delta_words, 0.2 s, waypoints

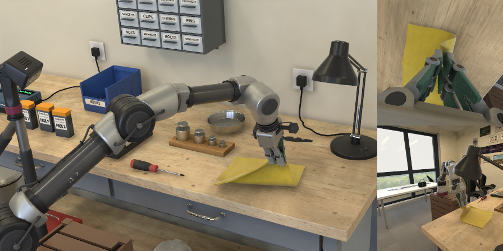R 203 935 1709, 19 93 30, -43 36 -83, 4. Camera 1942, -3 43 90, 100 7 0

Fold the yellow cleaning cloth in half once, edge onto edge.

R right 17 down 3 away 25 tipaway 7 ccw 3 tipright 6 open 2
